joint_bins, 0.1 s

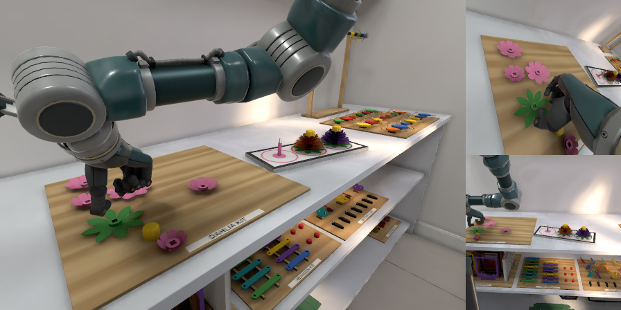R joints 36 16 -76 92 6 -107 130, 468 -16 45, 12 6 -99, 48 -88 0, 17, tips 17 24 106, 17 69 108, 6 43 74, -10 40 66, -21 39 60. Torso joints 810. Base. Camera 100 158 261, 54 -77 -35, -82 -57 -2

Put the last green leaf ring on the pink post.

130 128 125 126 131 129 130 45 128 128 128 128 128 128 128 128 128 128 128 128 128 128 128 129 128 128 128
